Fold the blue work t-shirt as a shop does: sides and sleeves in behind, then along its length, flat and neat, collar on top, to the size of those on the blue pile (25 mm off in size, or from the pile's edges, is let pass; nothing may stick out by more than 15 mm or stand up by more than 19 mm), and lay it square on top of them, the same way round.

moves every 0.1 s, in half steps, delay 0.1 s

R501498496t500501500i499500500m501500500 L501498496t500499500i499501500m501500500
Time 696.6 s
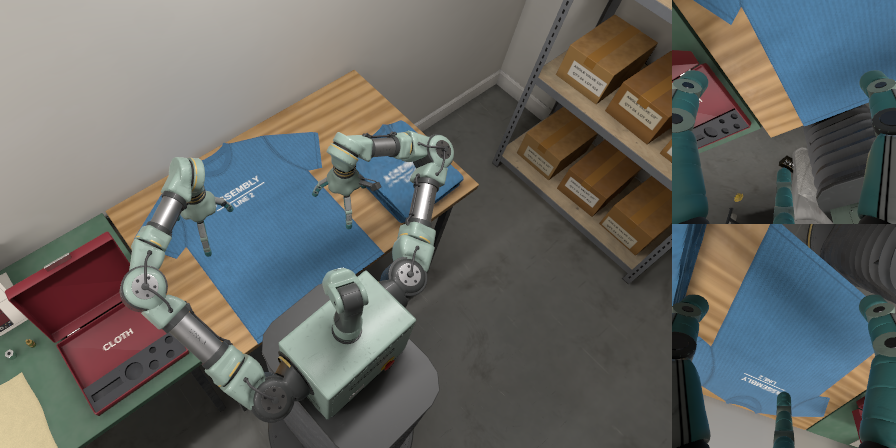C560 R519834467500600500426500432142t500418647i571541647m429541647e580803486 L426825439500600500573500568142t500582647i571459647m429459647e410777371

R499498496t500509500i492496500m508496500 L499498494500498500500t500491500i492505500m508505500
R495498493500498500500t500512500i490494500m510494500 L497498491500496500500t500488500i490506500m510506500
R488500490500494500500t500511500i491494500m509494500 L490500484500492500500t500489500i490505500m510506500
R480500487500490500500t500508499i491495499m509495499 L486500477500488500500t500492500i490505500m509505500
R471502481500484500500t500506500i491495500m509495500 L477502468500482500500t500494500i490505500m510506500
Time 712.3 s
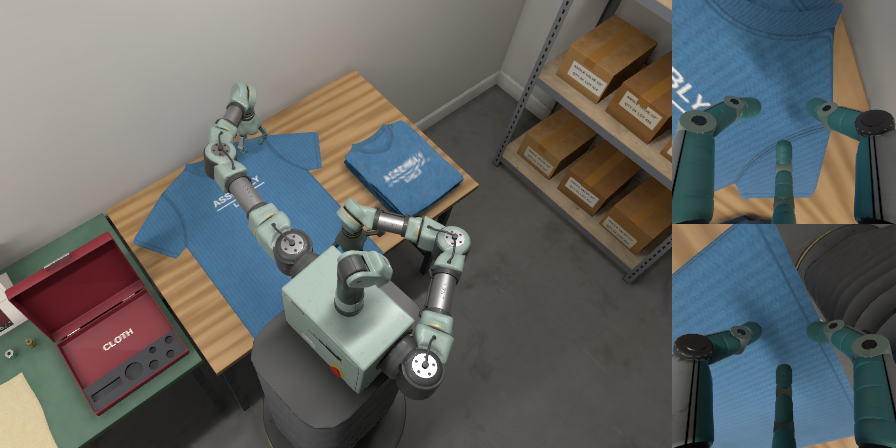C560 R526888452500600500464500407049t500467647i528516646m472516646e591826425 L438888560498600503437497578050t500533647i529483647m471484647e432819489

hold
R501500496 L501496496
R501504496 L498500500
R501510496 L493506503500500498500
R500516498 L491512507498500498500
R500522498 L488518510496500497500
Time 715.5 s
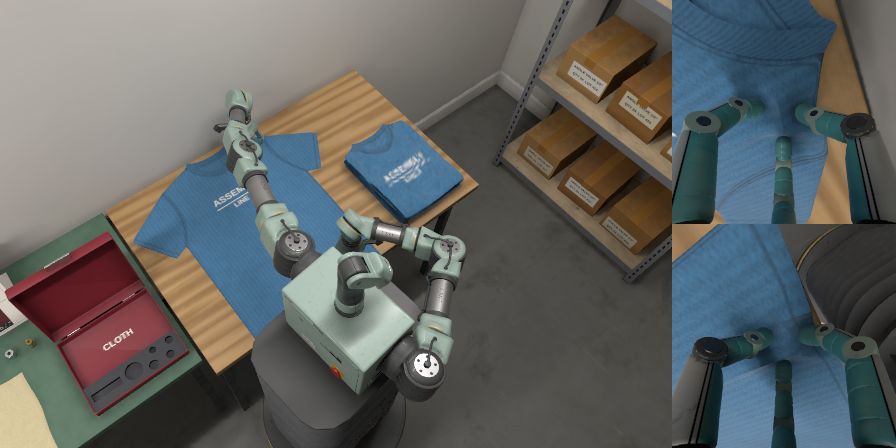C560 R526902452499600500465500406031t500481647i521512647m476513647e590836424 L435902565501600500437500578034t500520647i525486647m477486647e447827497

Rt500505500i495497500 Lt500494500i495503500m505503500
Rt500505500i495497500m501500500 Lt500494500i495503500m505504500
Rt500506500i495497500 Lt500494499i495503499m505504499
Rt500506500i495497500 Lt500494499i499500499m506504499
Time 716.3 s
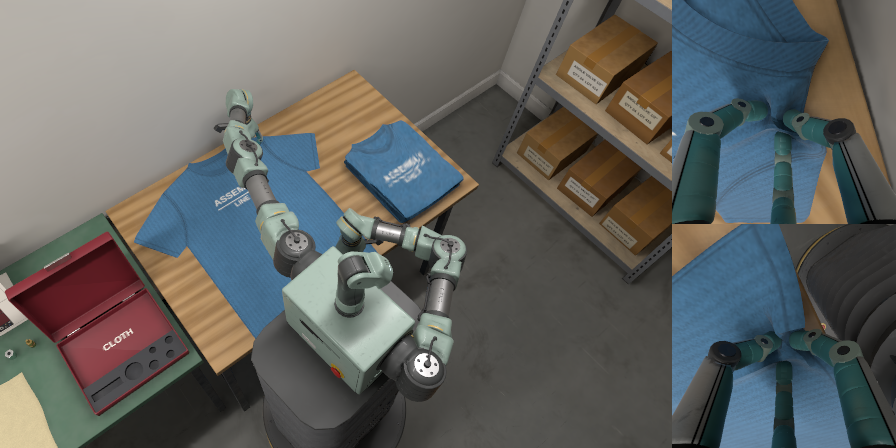C560 R526901453500600500464500407020t500488648i512508647m476514647e590836424 L435902565501600500437501578019t500508647i523487646m484490647e447827497

Rt500511495i489493493m512493495 Lt500494499
Rt500521489i478487483m525486487 Lt500496497i495503498m506505497
Rt500529481i470482471m534481477 Lt500486491i481511491m520513489
Rm526486481 Lt500478484i470518481m531519478
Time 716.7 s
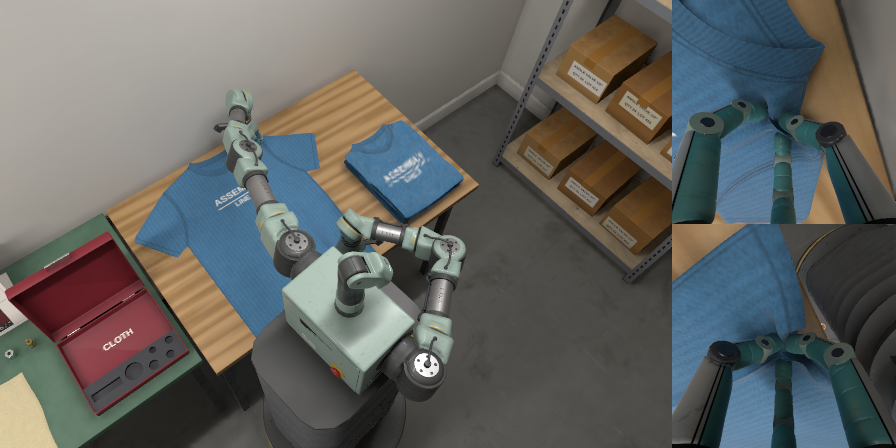C560 R526902452500600500465500407007t500491646i506506645m485508643e590836424 L435902565501600500437500578015t500502646i522487647m484489647e447827497

Ri471481473m522488484 Lt500476482i470518479m532521474
Li475515482
Li476515482m530520475
hold
R501498496 L499496492
R501494496 L499492492
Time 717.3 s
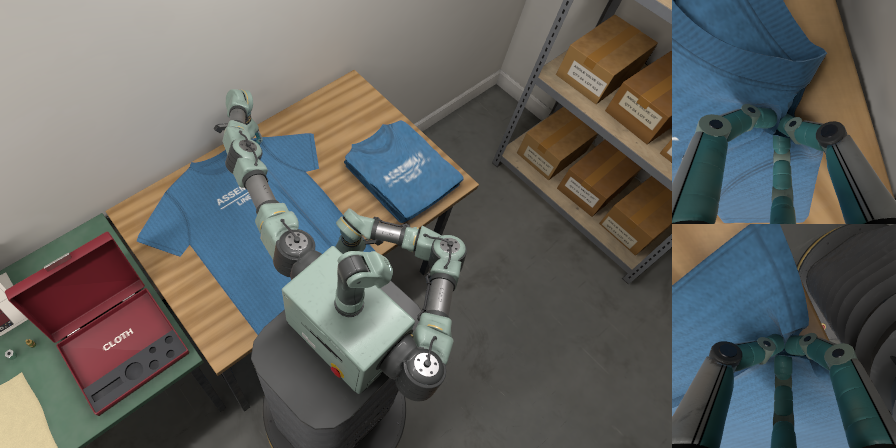C560 R526902452500600500465500407003t500492645i506506645m489506641e590836424 L435902565501600500437500578004t500500644i513492643m489491645e446827497

R500486498 L502484490502500502500
R502478498 L504476490
R502466498 L506464487
R504458499 L506456487502500500500
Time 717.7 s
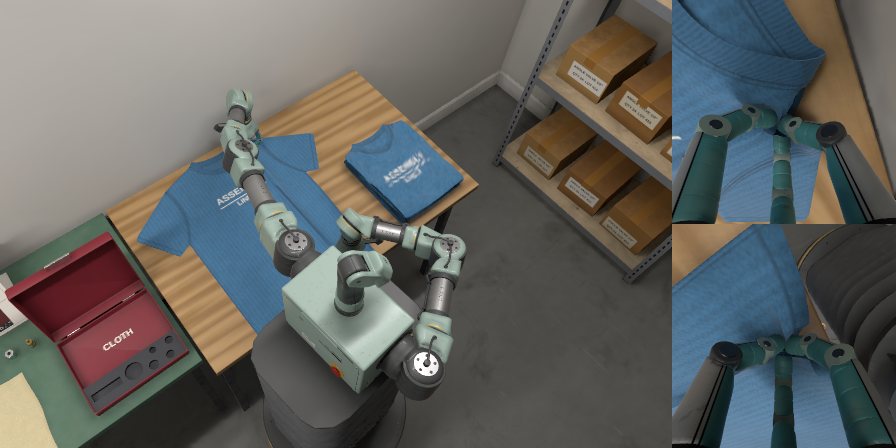C560 R526901453500600500465500407003t500492645i506506645m489506641e590835424 L435901565500600500437500578004t500500644i513492643m489491645e443825496

R504448501 L507446485502500502500
R506442503 L506440487504500503500
R506438503 L506436489
R508434501 L506434489
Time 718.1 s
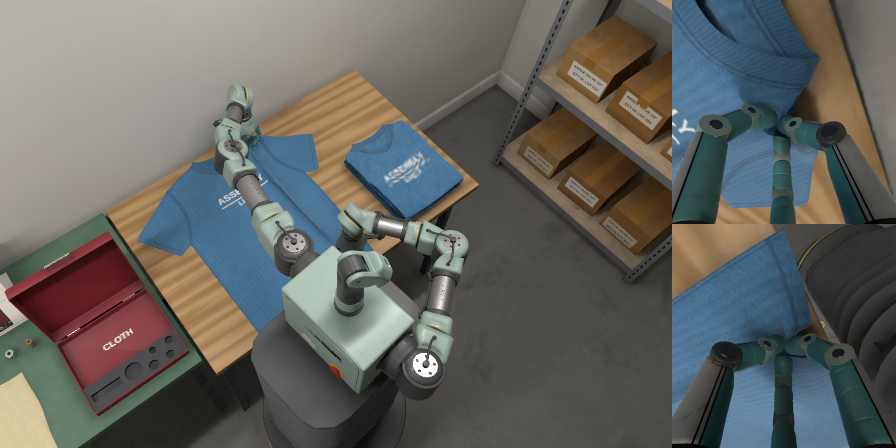C560 R527893453500600500465500406003t500492645i506506645m489506641e591830425 L436893563499600501437498578004t500500644i513492643m489491645e438821493

R508434501 L506434489502498502500
R510434500 L506432489504498503500
R510436500500498500500 L506432491504498503500
R510436500 L503434492504498503500
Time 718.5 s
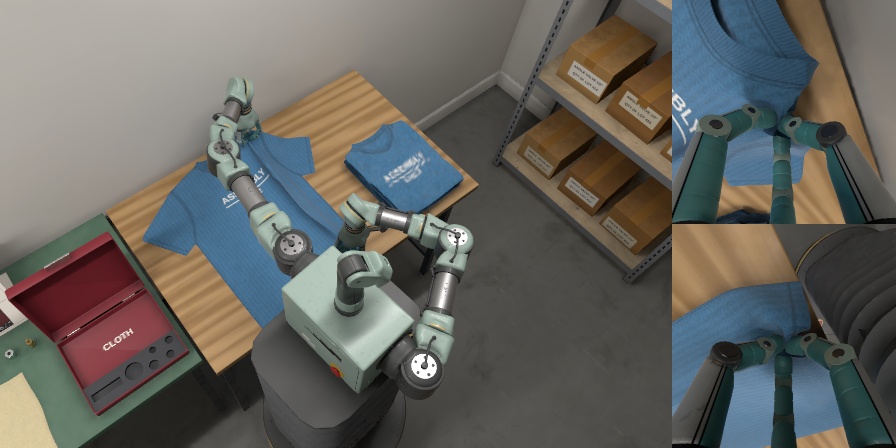C560 R528884454500600500464500407003t500492645i506506645m489506641e592822425 L436884563498600503437497577004t500500644i513492643m489491645e433818490

R510442500 L503440492
R510448500 L503446494
R508458499 L503454494502500502500
R507464497500498500500 L501462496
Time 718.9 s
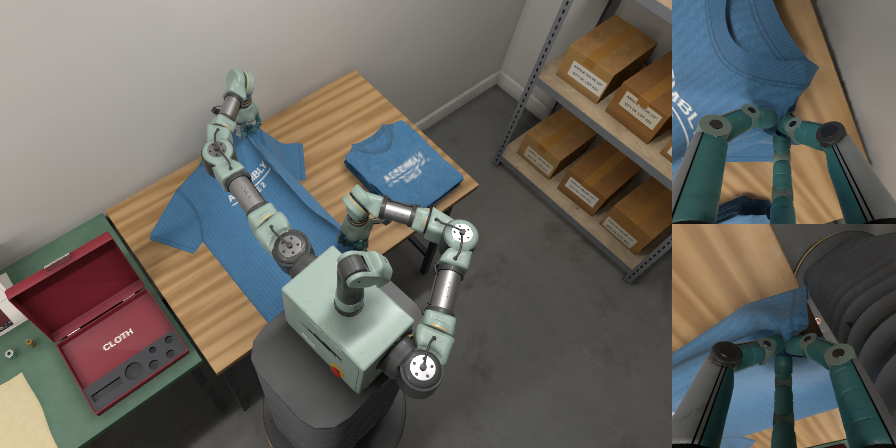C560 R530873454500600500465500406003t500492645i506506645m489506641e594815425 L437873562496600505436494577004t500500644i513492643m489491645e432817488

R505474497 L501472496
R505482497 L499482496
L501488496
hold
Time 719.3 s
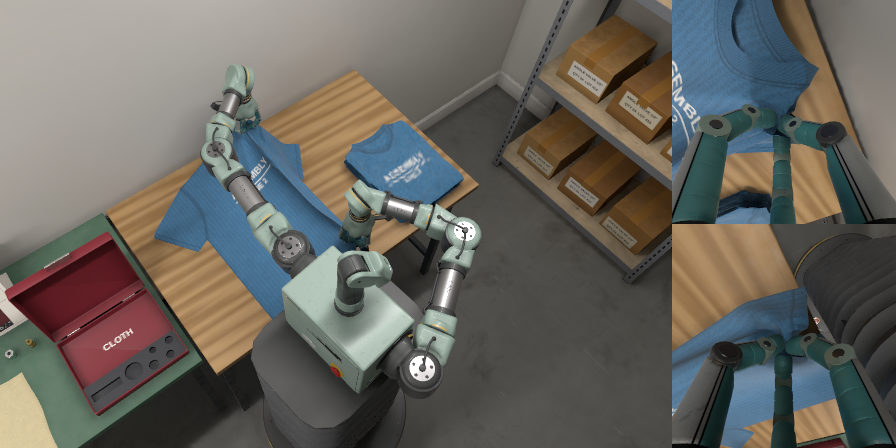C560 R531869454500600500466500406003t500492645i506506645m489506641e594812424 L437869562496600505436493577004t500500644i513492643m489491645e432816488

R500496498
hold
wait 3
L501494496502498500500
R501494496 L501492496
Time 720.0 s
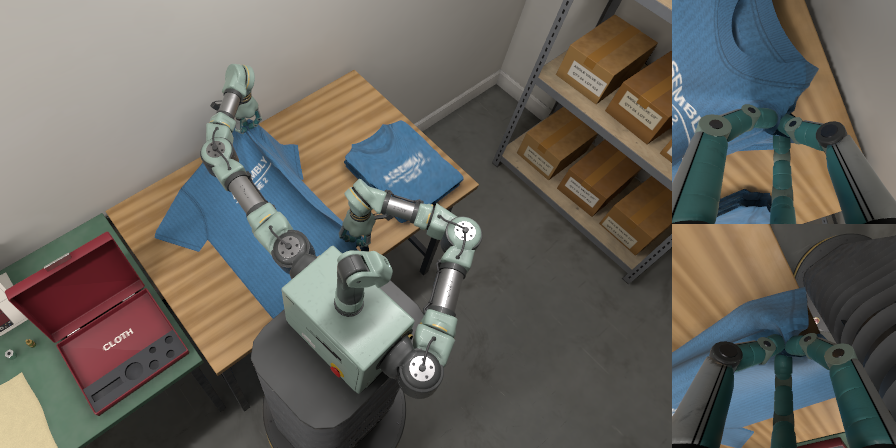C560 R531868455500600500466500406003t500492645i506506645m489506641e594811424 L437868562496600505436493577004t500500644i513492643m489491645e432816488

R503490496 L501488496
R507480497 L501480496502498500500
R511470498500498500500e505486497 L501470496504498503500
R516458499500496500500e507480495 L503458496504496503500
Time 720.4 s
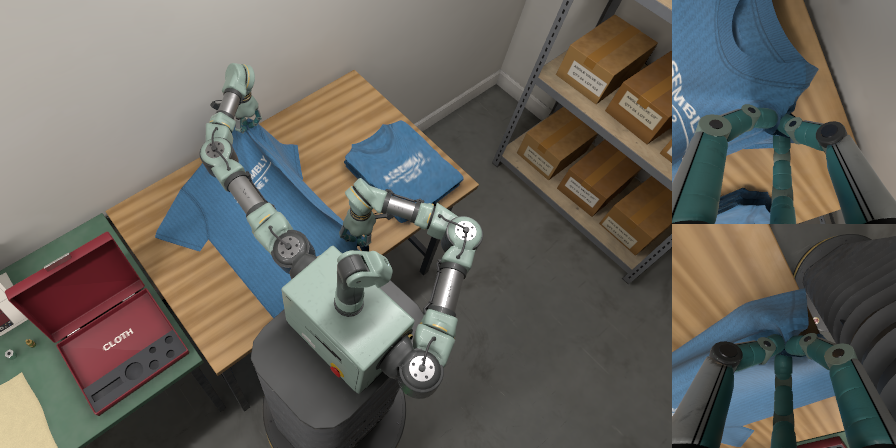C560 R531867455500600500466500406003t500492645i506506645m489506641e595811424 L437867562495600506435492576004t500500644i513492643m489491645e431816488

R520450499500494500500 L503448494506496503500
R524442500 L505438495506496503500
R526434500500494500500 L507432495505496505500
R529430499 L509428495505494505500
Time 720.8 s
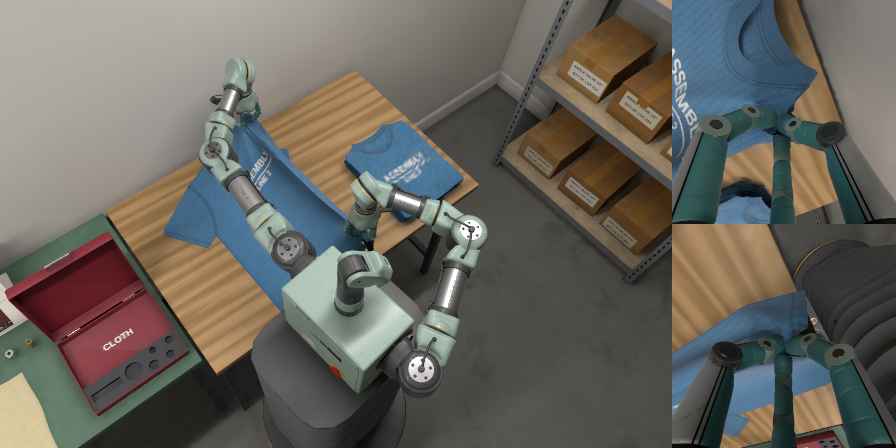C560 R535859455500600500469500405003t500492645i506506645m489506641e597806423 L438859562494599509434489574004t500500644i513492643m489491645e431815488

R531428499500494500500 L509428495505494505500
R532430501 L511426494508494503500
R532428501500496500500 L511426494508496503500
R532428501500496500500 L513426492505496505500
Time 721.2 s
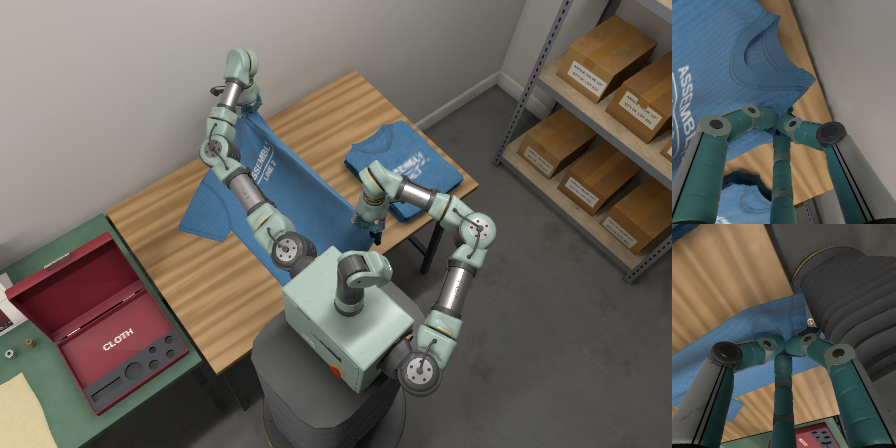C560 R540847456500600500471500404003t500492645i506506645m489506641e599798420 L439847562491599512432485571004t500500644i513492643m489491645e432813489

R532428501500496500500 L514428490505496505500
R532430501500496500500 L516430490
R531436499500496500500 L516434489506496503500
R527444498 L514442490
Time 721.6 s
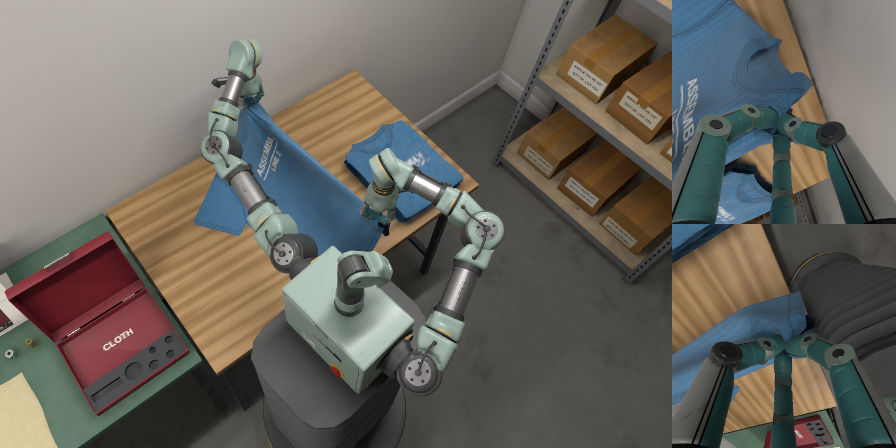C560 R545836457500600500474500404003t500492645i506506645m489505641e601789416 L442836561489598514431482570004t500500644i513492643m489491645e434808489

R523454498 L510452489504498503500
R516466499500498498500 L506464491502498502500
R510478500 L503474494
R506486499
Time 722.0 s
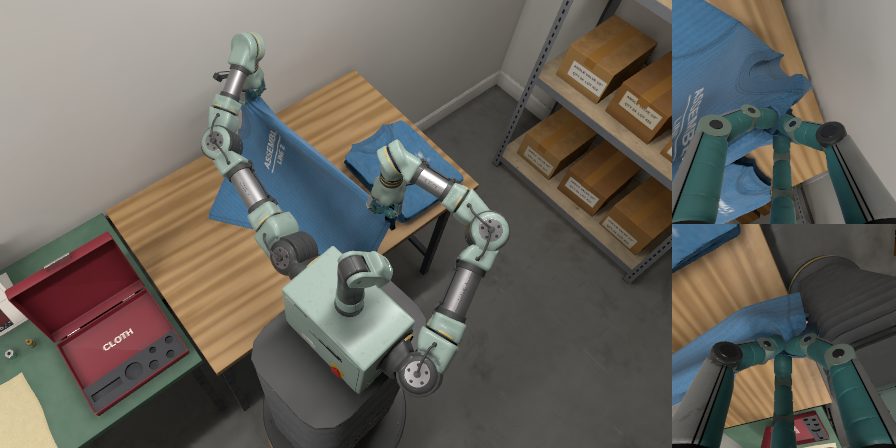C560 R548829457500600500475500403003t500492645i506506645m489505641e602783413 L444829560487598516430480568004t500500644i513491643m489491645e435803489

R503494496
hold
hold
hold
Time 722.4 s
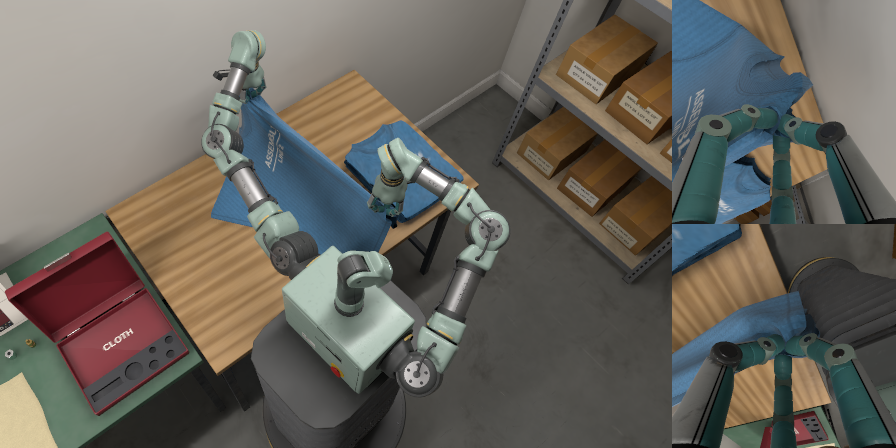C560 R549828458500600500475500403003t500492645i506506645m489505641e602782413 L444828560487598516430480568004t500500644i513491643m489491645e436801489

hold
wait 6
R501496496 L499494494
R501488496e497498506 L499486494e502488500
R501474496e497484506 L499472494e502474500
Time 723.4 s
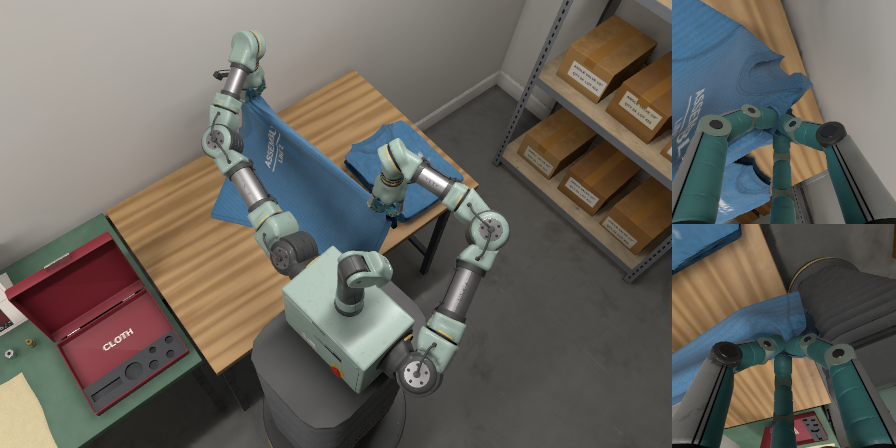C560 R549828457500600500475500403003t500492645i506506645m489505641e602782413 L444828560487598516430480568004t500500644i513491643m489491645e436801489

R501454496e497464504 L501454494e504456501
R501438496e494446501 L501436494e506442503
R501432496e494438501 L501430494e508436503
R501430496e494436501 L499428496e508434503
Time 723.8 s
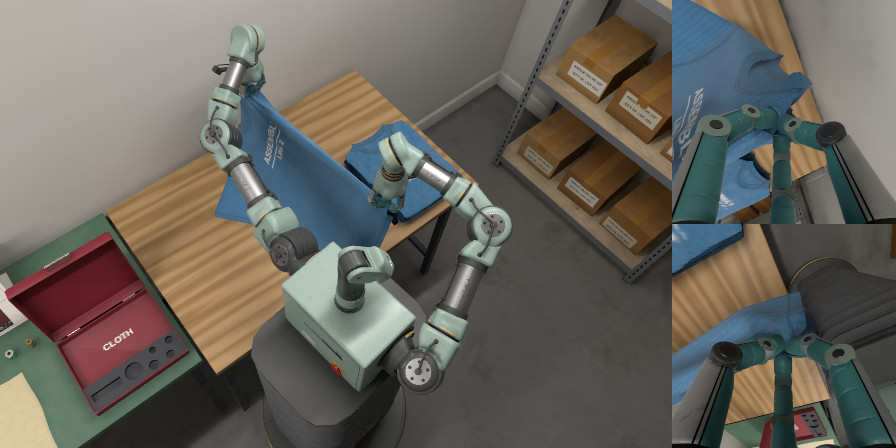C560 R549821458500600500475500403003t500492645i506506645m489505641e602777413 L444821560487598516430480568004t500500644i513491643m489491645e436796489

R501436496e496440501 L499434496e506438503
R501440496e496442501 L499438496e504440503
R499442496e496444501 L499440496e504442503
R499442496e498446502 L499440494e504444503
